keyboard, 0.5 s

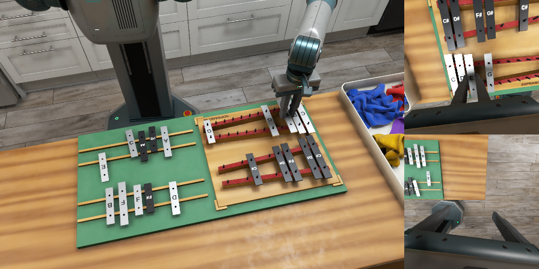R -658 586 577, 0 100 0, -100 0 -6, 128. L 251 849 673, 0 100 0, -98 0 -20, 21. Base. Camera 1727, -3 82 57, 100 3 0

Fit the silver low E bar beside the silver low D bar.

L> f3 s1 z15
